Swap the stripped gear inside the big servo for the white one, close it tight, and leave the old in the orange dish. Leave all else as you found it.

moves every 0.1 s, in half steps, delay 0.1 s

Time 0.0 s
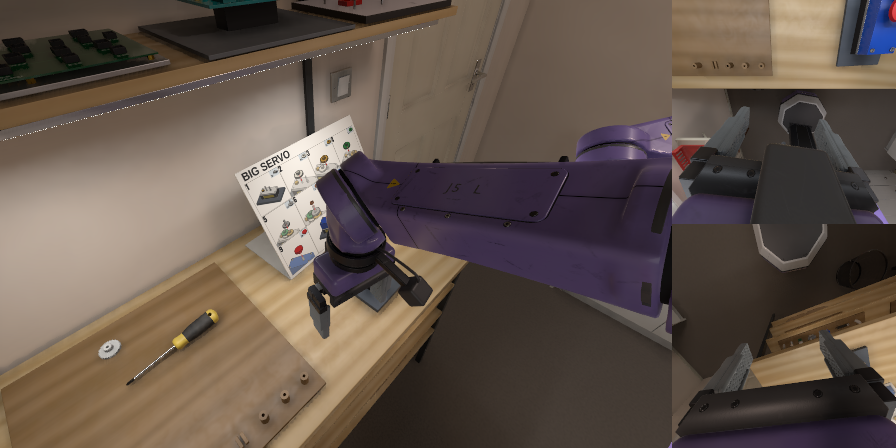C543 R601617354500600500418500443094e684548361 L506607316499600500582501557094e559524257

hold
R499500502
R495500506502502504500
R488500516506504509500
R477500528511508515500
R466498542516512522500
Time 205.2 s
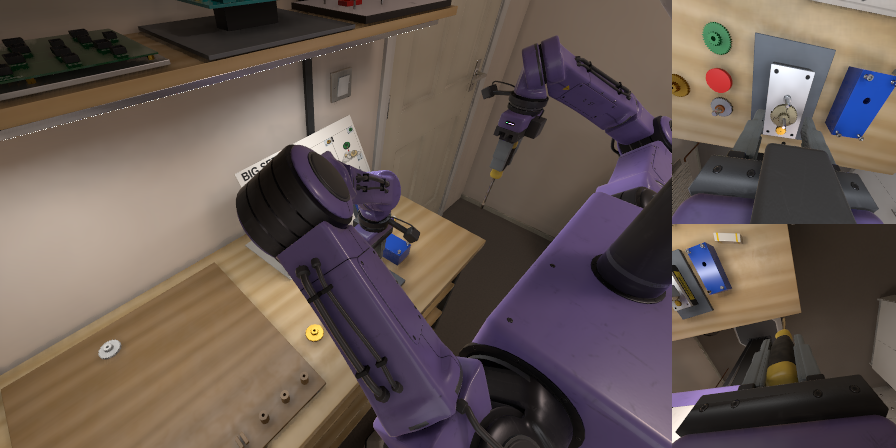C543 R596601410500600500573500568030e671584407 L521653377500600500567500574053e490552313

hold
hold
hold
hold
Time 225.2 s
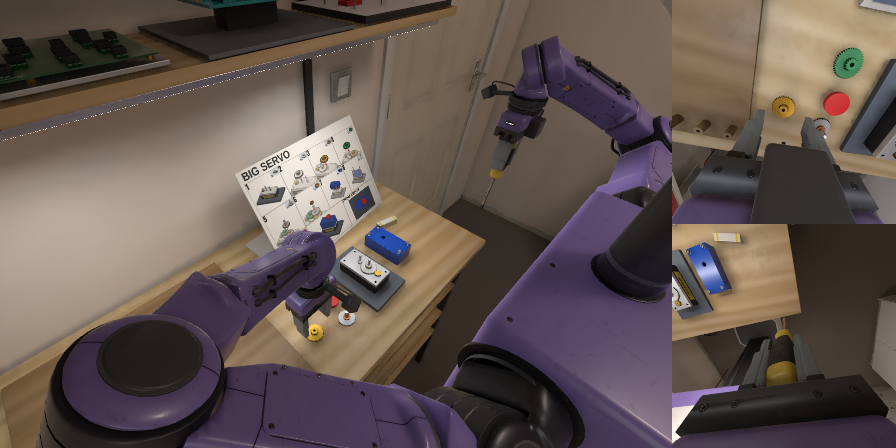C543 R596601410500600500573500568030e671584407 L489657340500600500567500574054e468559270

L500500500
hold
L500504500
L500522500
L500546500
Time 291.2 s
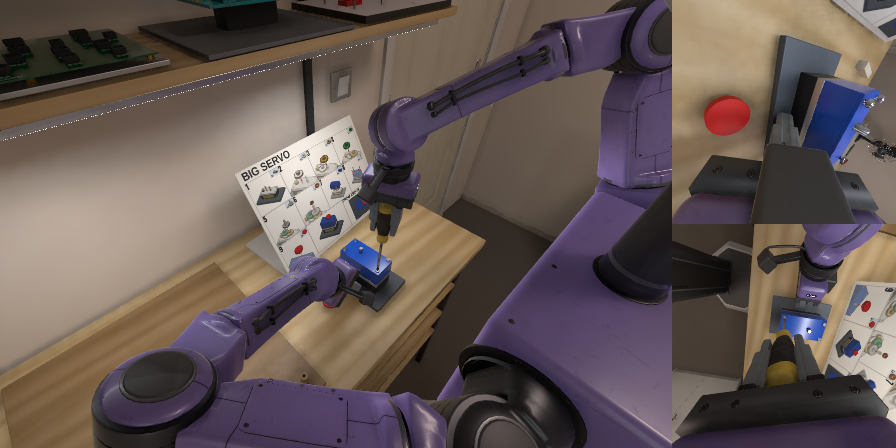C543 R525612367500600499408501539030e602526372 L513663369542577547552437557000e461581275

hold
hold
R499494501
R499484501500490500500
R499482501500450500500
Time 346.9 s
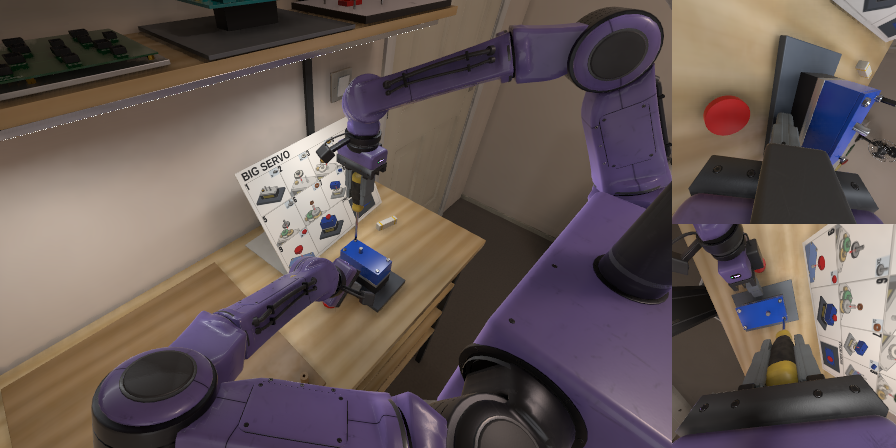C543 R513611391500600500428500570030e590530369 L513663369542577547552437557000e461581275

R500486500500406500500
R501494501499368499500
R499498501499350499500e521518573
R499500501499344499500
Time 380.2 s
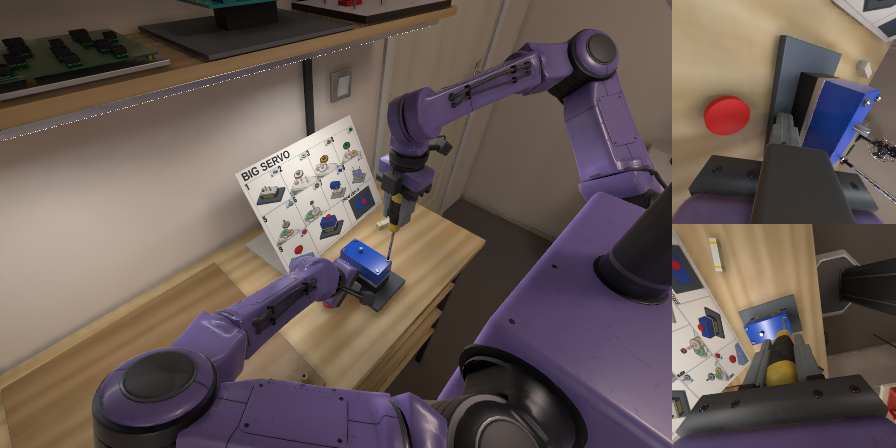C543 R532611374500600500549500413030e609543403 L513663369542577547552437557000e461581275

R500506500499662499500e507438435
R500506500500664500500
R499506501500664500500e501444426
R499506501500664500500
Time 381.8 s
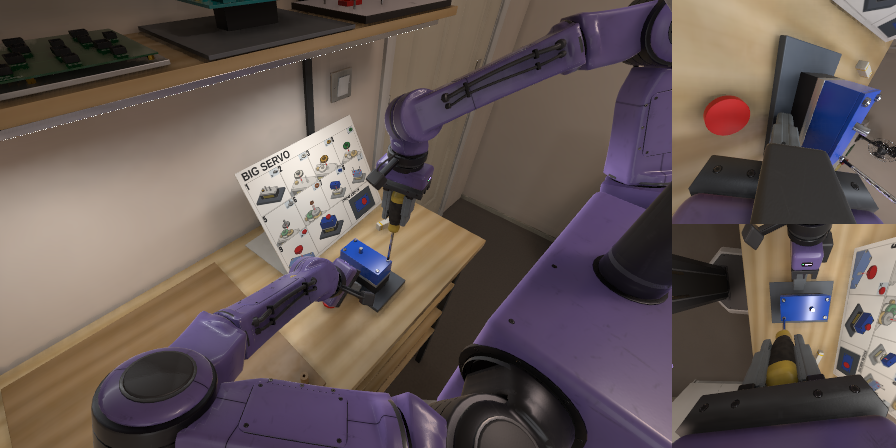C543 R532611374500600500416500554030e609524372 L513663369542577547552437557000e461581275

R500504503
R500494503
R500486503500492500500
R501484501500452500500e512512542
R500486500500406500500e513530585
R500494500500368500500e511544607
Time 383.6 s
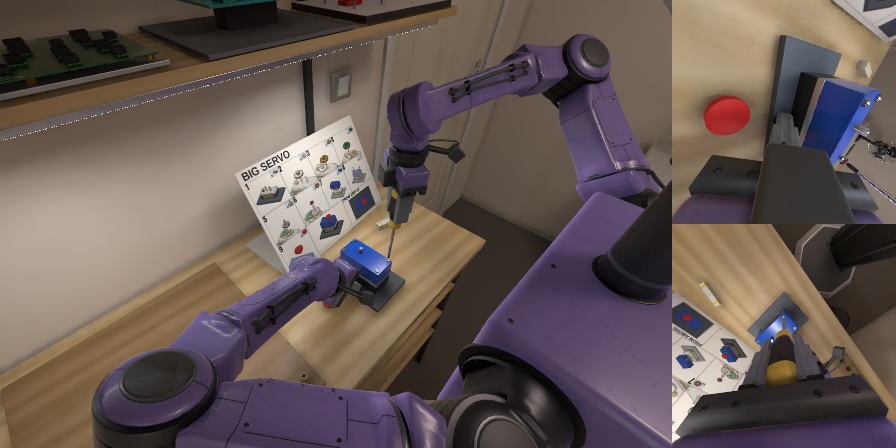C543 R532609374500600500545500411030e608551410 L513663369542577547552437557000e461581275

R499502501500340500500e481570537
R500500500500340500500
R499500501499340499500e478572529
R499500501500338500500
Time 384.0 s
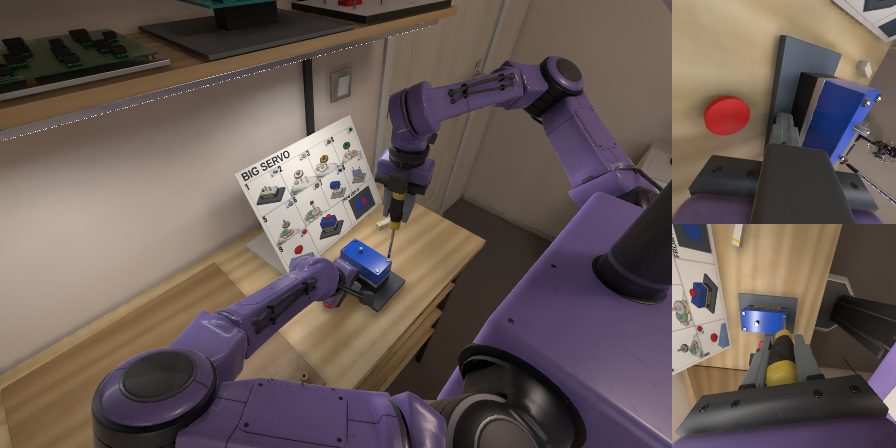C543 R532609374500600500597500475030e605562415 L513663369542577547552437557000e461581275

R499502501499338499500e475574520
R499502501500340500500
R499502501500340500500e473574513
R499500501500340500500
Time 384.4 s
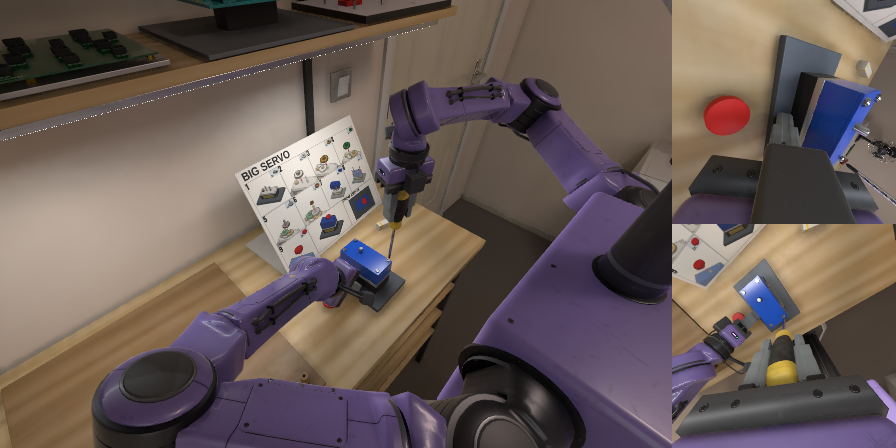C543 R532609374500600500582500557030e601573418 L513663369542577547552437557000e461581275

R499500501500340500500e472576506
R499500501500340500500e476562502
R499502501499340499500e483544500
R499502501499340499500e494516500
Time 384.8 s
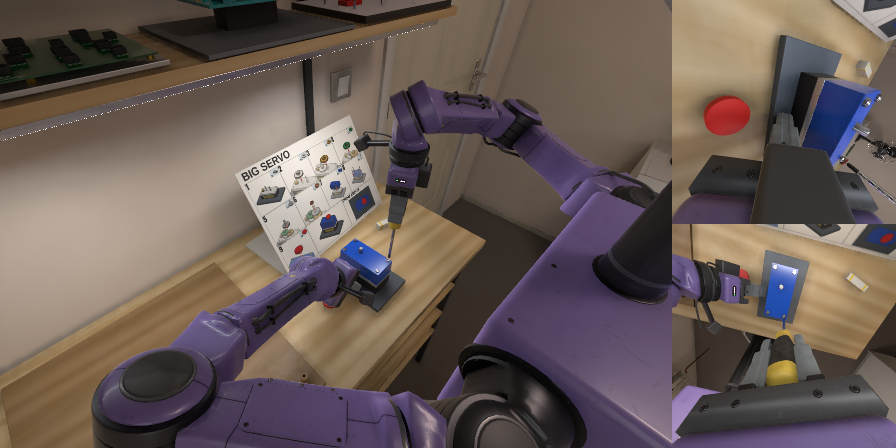C543 R532609374500600500510500599030e597583418 L513663369542577547552437557000e461581275

R499500499499338499500e496504499
R500500500500340500500
R500500500499348501500
R499500501499388501500
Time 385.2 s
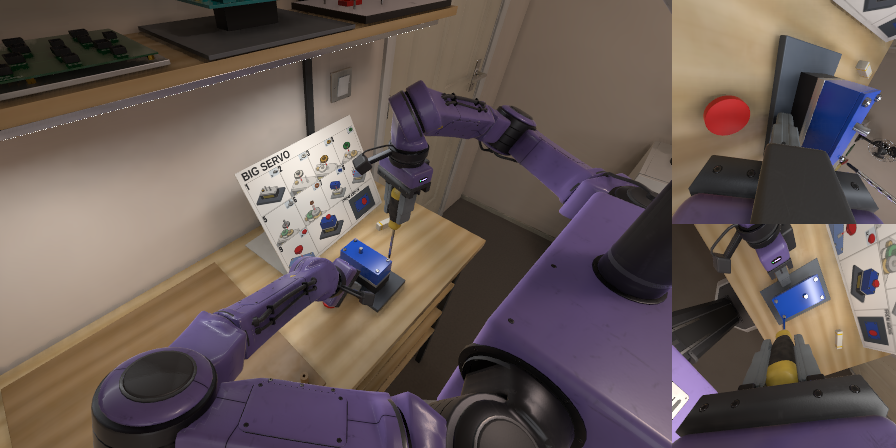C543 R532609374500600500432500573030e596585418 L513663369542577547552437557000e461581275

R499500501500434500500
R499500501
R499500501500490500500
hold
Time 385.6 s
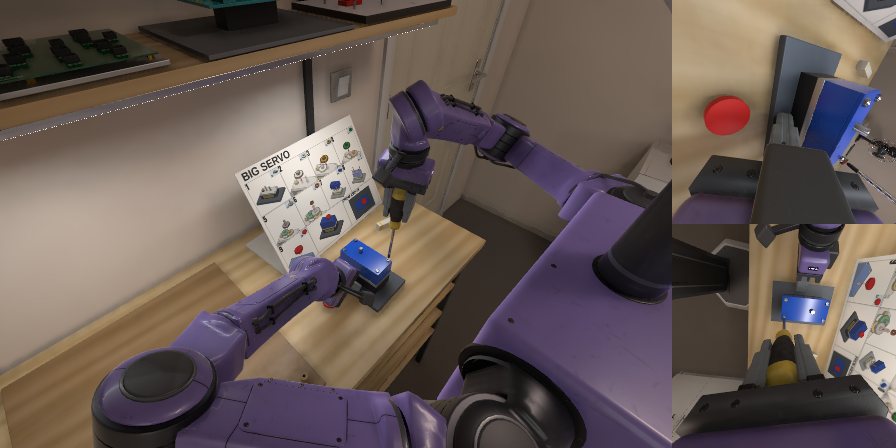C543 R532609374500600500409500542030e595588418 L513663369542577547552437557000e461581275

hold
hold
R499512501
R499520501500508500500
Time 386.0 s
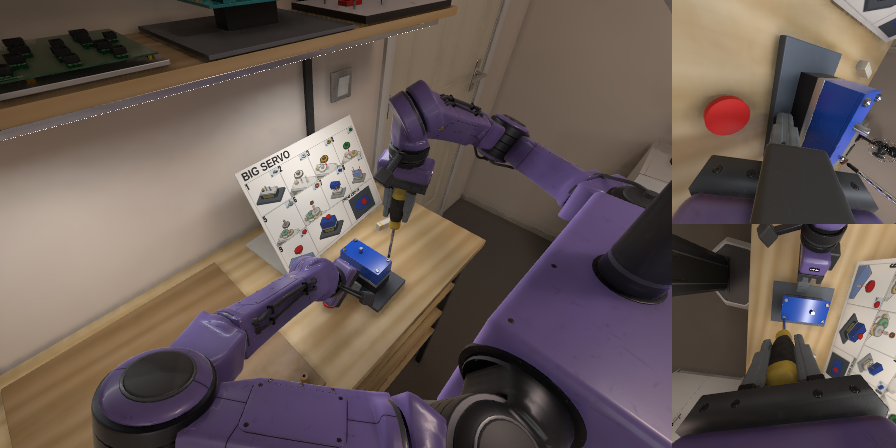C543 R532609374500600500409500541030e595588418 L513663369542577547552437557000e461581275

R499522501500546500500
R500514503500594500500
R500508503500632500500
R500506503500652497500
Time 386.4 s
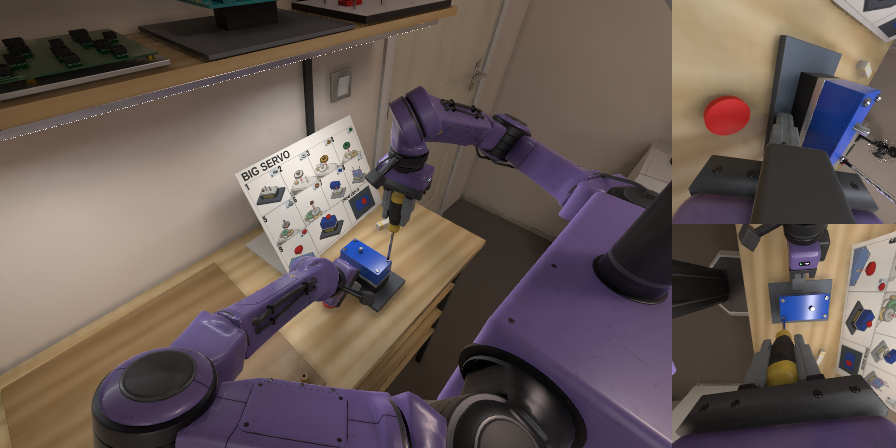C543 R532611374499600500430499571030e597585419 L513663369542577547552437557000e461581275

R500506503500658497500e524430498
R500506503500660497500
R500506503500662497500
R500506503499662499500e522430488
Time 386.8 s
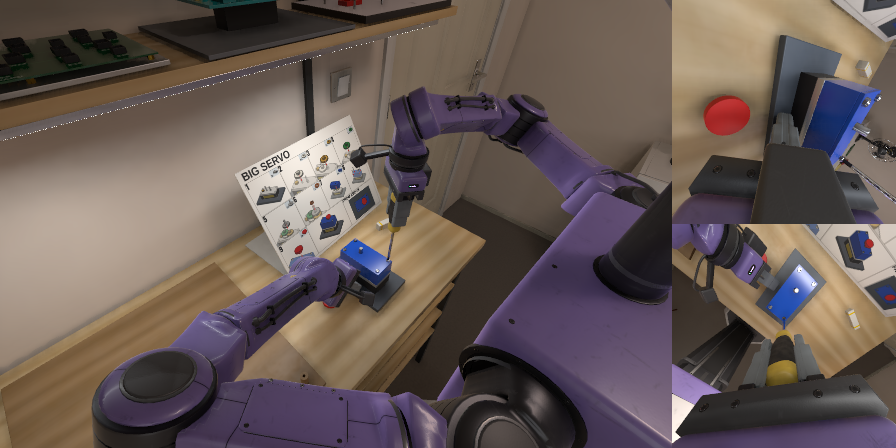C543 R532611374499600500506500600030e601574418 L513663369542577547552437557000e461581275

R500506503499662499500
R500506503499662499500e521434481
R500506503499662499500
R500506503499662499500e518432473
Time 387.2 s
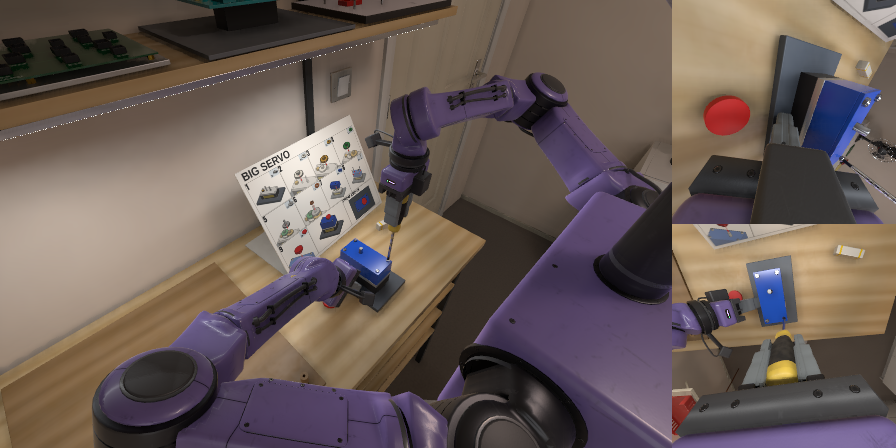C543 R532611375499600501579500561030e605564416 L513663369542577547552437557000e461581275

R500506503499664499500
R500506500499664499500e515434467
R500506500499662499500
R500506500499662499500e513436460
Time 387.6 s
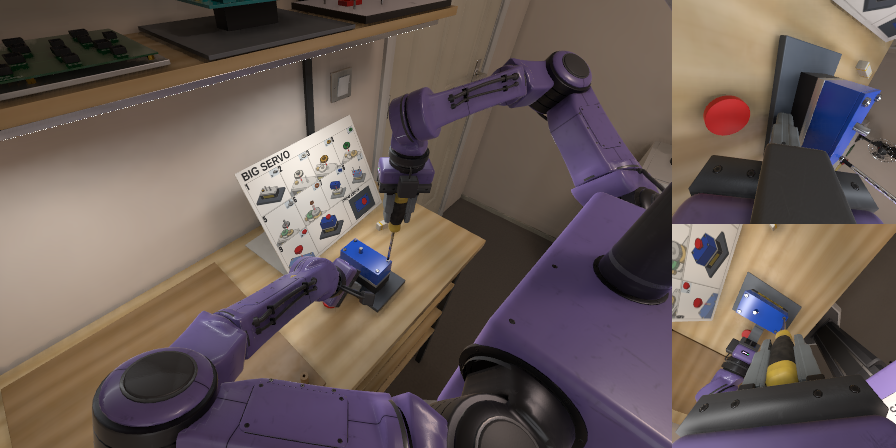C543 R532611374499600501598501480030e608553411 L513663369542577547552437557000e461581275

R499506501499662499500
R499506501499662499500e512436450
R499506501499664499500
R500506500499664499500e509438439
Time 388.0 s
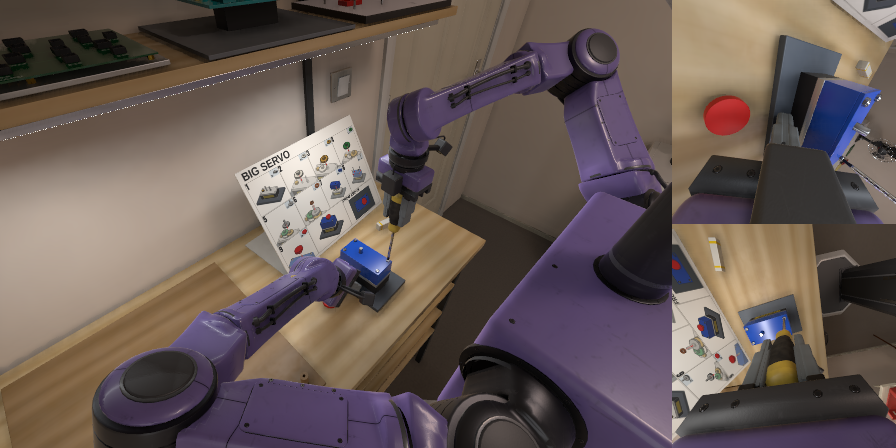C543 R532611374500600500549500413030e609543403 L513663369542577547552437557000e461581275

R500506500500664500500
R500506500500662500500e504442429
R499506501500662500500
R499506501499662499500
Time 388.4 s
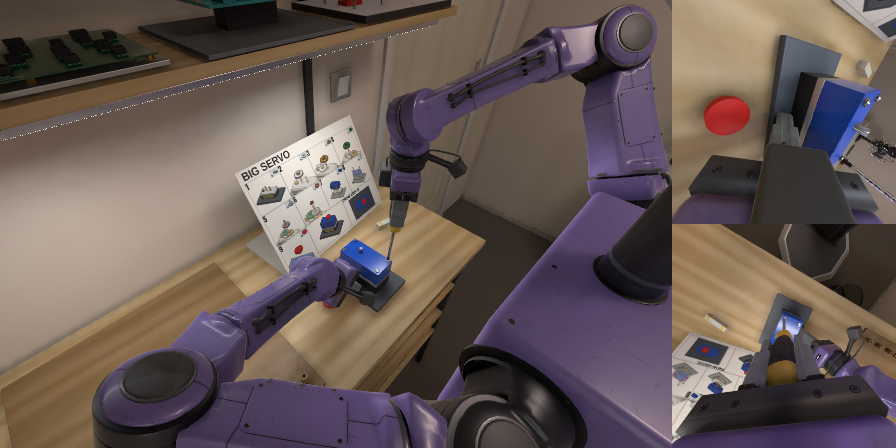C543 R532611374500600500466500406030e610533392 L513663369542577547552437557000e461581275

R499506501499662499500e495450412
R499506501500664500500e494464431
R500506503500664500500e495478453
R500506503500664500500e495488470
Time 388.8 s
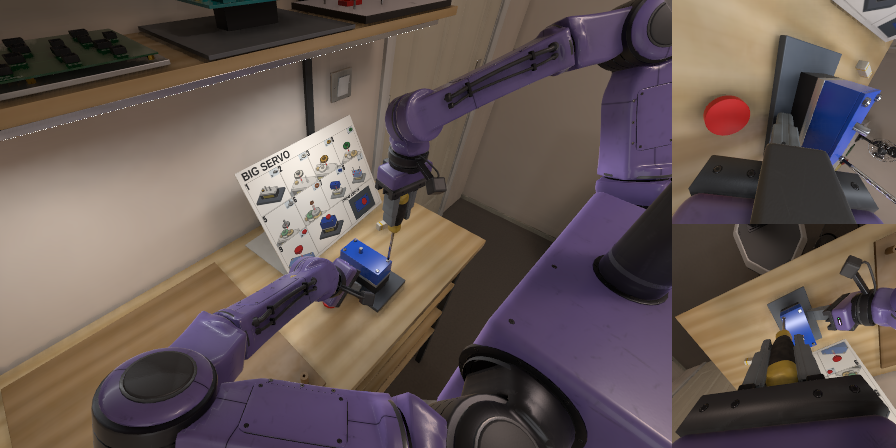C543 R532611374500600500407500464030e610527381 L513663369542577547552437557000e461581275

R500506503500662500500e497492480
R500506503501654499500e492488468
R500506503501614499500
R500506503501568499500
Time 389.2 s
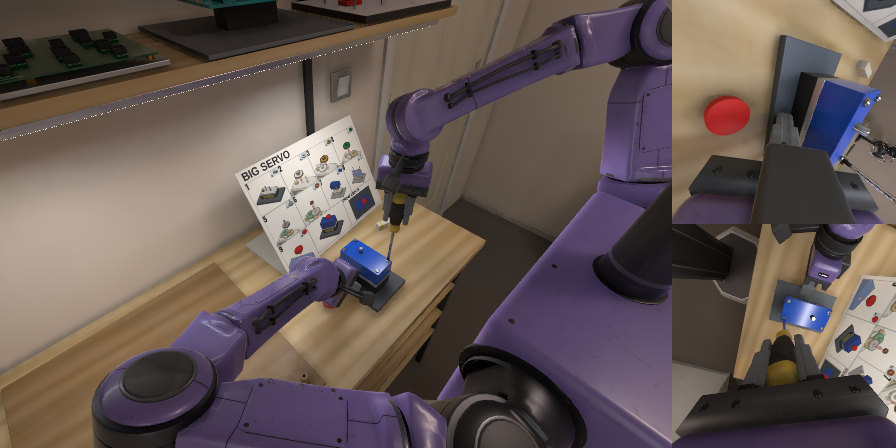C543 R532611374499600500409500542030e610525377 L513663369542577547552437557000e461581275

hold
hold
hold
hold
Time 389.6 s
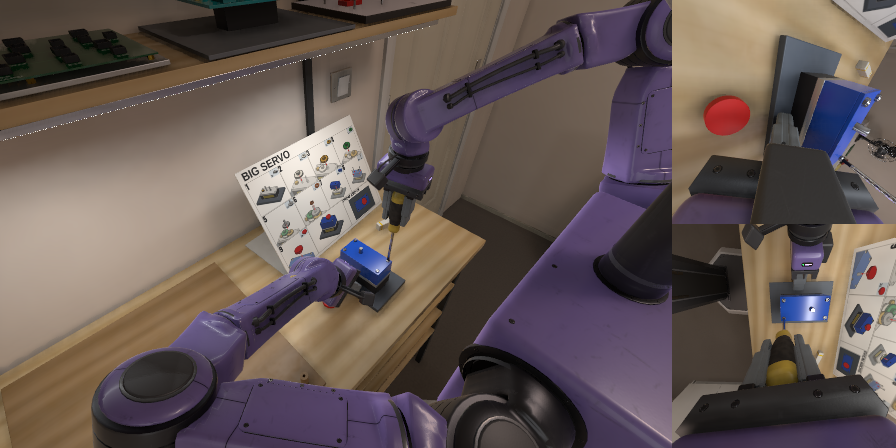C543 R532611374499600500416500554030e609524376 L513663369542577547552437557000e461581275

R500494503
R500486503501492499500
R500484503501452499500
R500486503501406499500e508522555
R500494500499368499500e507536582
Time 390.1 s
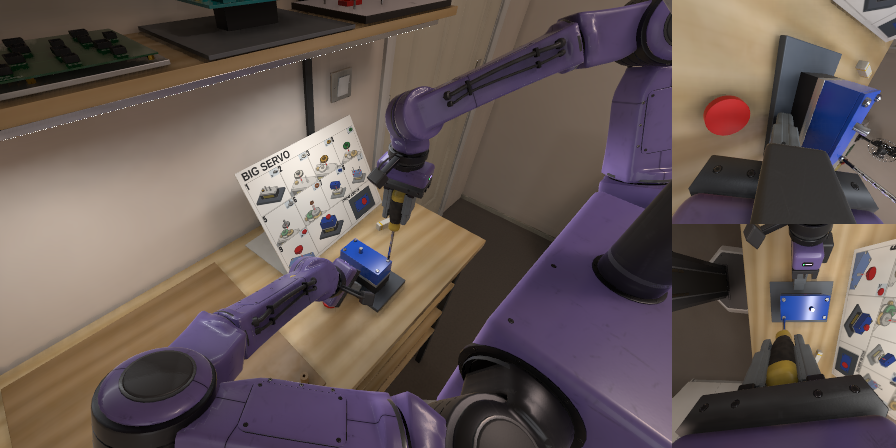C543 R532610374500600500410500544030e610525378 L513663369542577547552437557000e461581275

R499498501499350499500
R499500501497344500500e502552590
R499500501500342500500
R499500501500340500500e496560582
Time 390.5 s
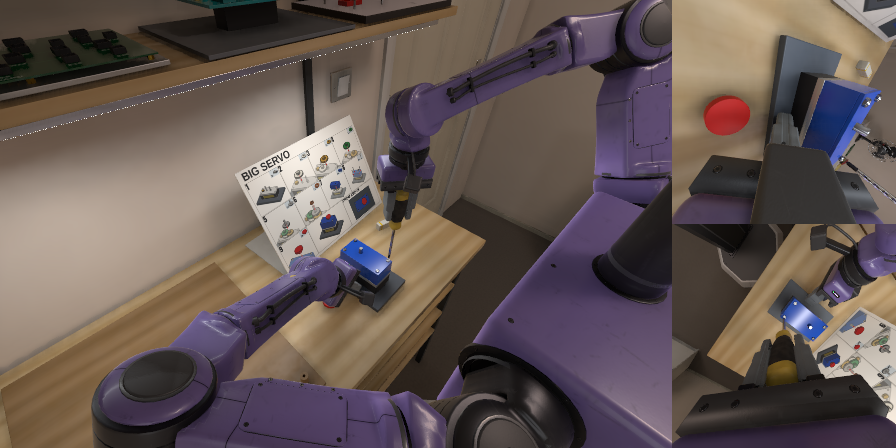C543 R532609374500600500405500468030e611532392 L513663369542577547552437558000e461581275

R499500501500340500500
R499500501499340499500e490566571
R499500501499340499500
R499500501500340500500e489568558
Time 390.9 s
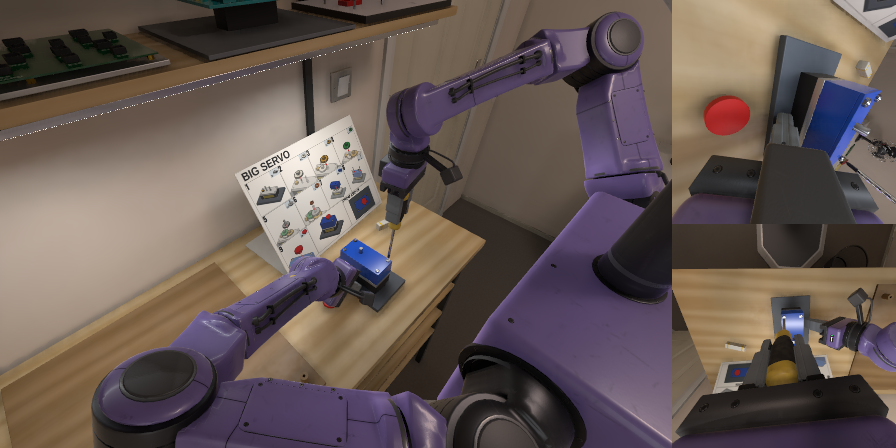C543 R532609374500600500462500408030e610542402 L513663369542577547552437558000e461581275

R499500501500340500500
R499500501499340501500e484570548
R499502501500340500500
R499502501500340500500e481570540
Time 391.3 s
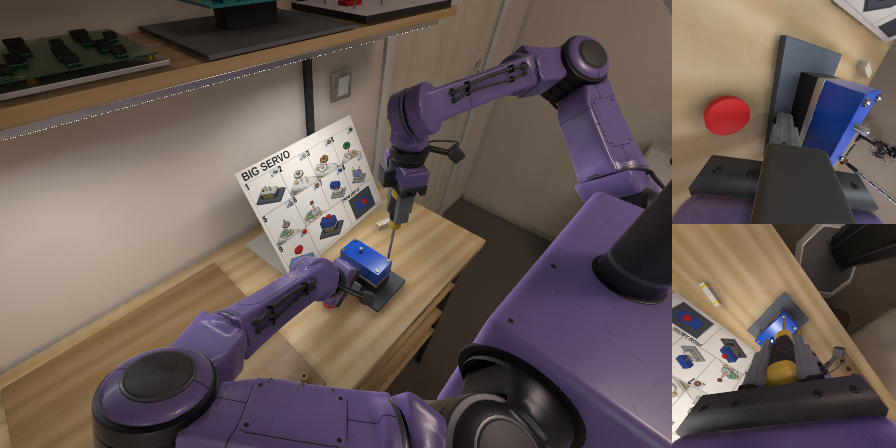C543 R532609374500600500545500411030e608552410 L513663369542577547552437557000e461581275

R499502501500340500500
R499500501500340500500e478572532
R499500501500340500500
R499500501500340500500e478572523
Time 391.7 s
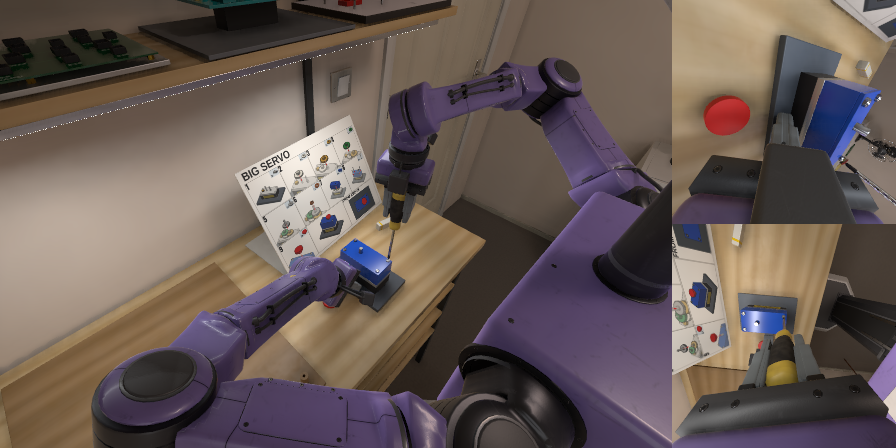C543 R532609374500600500597500475030e604563415 L513663369542577547552437557000e461581275

R499500501500338500500
R497502500500338500500e476574516
R499500501500340500500
R499502501499340499500e470576508
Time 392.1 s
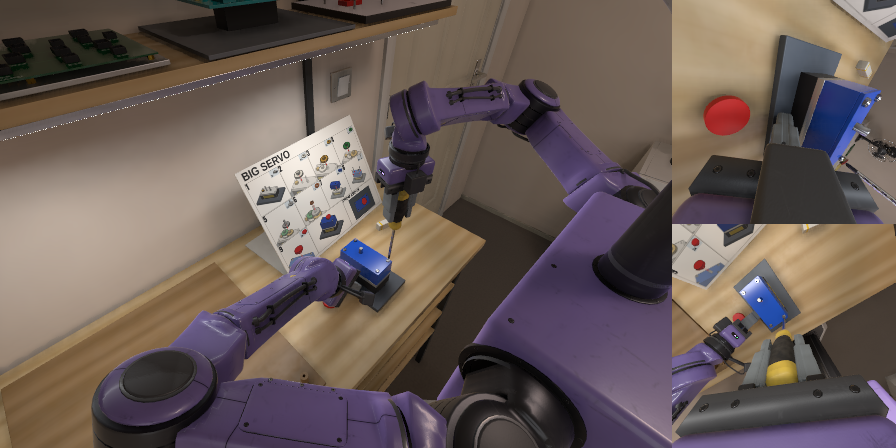C543 R532609374500600500582500558030e601573418 L513663369542577547552437557000e461581275

R499500501500340500500
R499502501500340500500
R499500501500340500500e486538500
R499502501500340500500e493514499
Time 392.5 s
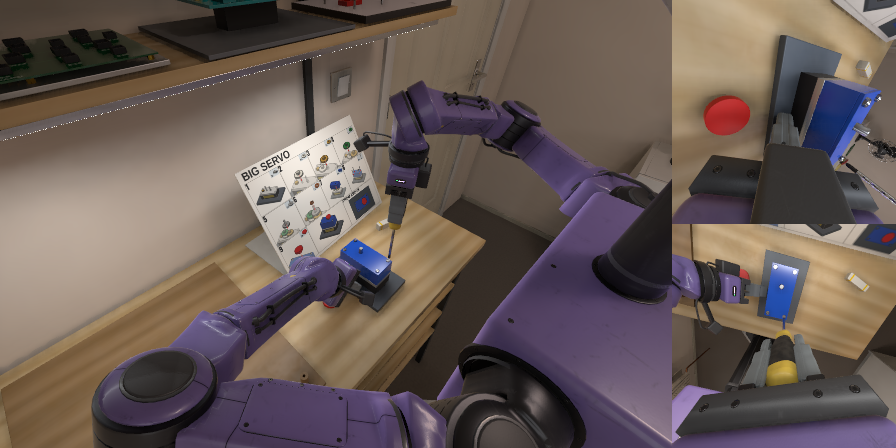C543 R532609374500600500510500599030e597583418 L513663369542577547552437558000e461581275

R499500499500340500500e500498500
R500500500500340500500e496506499
R500500500500346500500
R499500501499386499500
